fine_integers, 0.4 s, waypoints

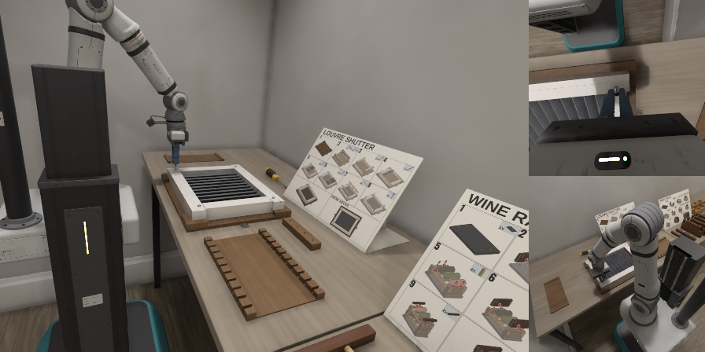R 168 -291 91, 1 0 -100, 100 -3 1, 8. Base. Camera -984 -59 445, 83 -45 -32, -45 -89 9
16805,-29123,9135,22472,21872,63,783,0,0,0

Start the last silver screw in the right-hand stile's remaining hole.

16794,-29102,8400,22468,21869,60,0,5,-2,0
